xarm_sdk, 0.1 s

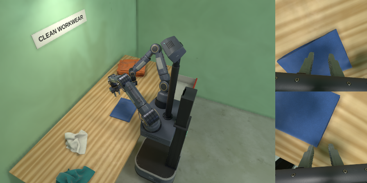R 400 -187 942, -7 12 -99, 52 -84 -14, 34. L 523 -78 942, -7 -11 -99, -47 -87 13, 34. Base. Camera -221 1014 2184, 32 -66 -68, -91 -42 -1
right.set_servo_cartesian([399.8, -187.4, 942.0, -172.1, 0.2, 31.5])
right.set_gripper_position(266)
left.set_servo_cartesian([523.3, -77.6, 941.6, 172.3, 0.4, -28.7])
left.set_gripper_position(264)
base.move(0.0, 0.0, 0.0)

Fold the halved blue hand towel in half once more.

right.set_servo_cartesian([382.7, -187.7, 939.2, -173.0, 0.3, 24.6])
left.set_servo_cartesian([519.4, -100.7, 939.0, 175.3, 0.7, -21.1])
base.move(0.0, -0.2, 0.0)
